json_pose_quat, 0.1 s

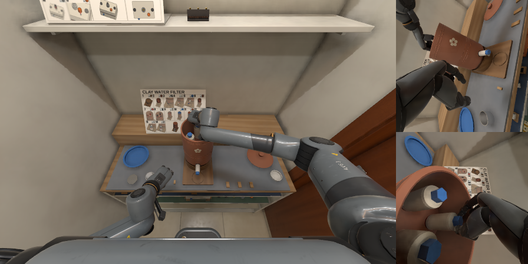R 641 -1 336, 43 -25 -87, 55 83 3, 9, tips 17 29 123, 25 64 124, 6 45 63, -14 43 57. L 365 165 253, 34 30 -89, -81 58 -12, 20, tips 17 -21 124, 26 -72 125, 6 -44 74, -13 -40 66. Base. Head 0 50. Camera 126 0 876, 64 0 -77, 0 -100 0
{"right": {"position": [0.641, -0.001, 0.336], "rotation": [0.251, 0.281, 0.924, -0.060], "gripper": 0.009, "thumb": [0.017, 0.029, 0.123], "index": [0.025, 0.064, 0.124], "middle": [0.006, 0.045, 0.063], "ring": [-0.014, 0.043, 0.057]}, "left": {"position": [0.365, 0.165, 0.253], "rotation": [0.229, -0.457, 0.857, 0.055], "gripper": 0.020, "thumb": [0.017, -0.021, 0.124], "index": [0.026, -0.072, 0.125], "middle": [0.006, -0.044, 0.074], "ring": [-0.013, -0.040, 0.066]}, "base": [0.000, 0.000, 0.000], "head": [0.000, 0.873]}

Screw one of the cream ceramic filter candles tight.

{"right": {"position": [0.643, -0.002, 0.336], "rotation": [0.252, 0.282, 0.924, -0.062], "gripper": 0.000, "index": [0.025, 0.063, 0.124], "ring": [-0.013, 0.043, 0.056]}, "left": {"ring": [-0.013, -0.041, 0.066]}, "head": [0.003, 0.872]}
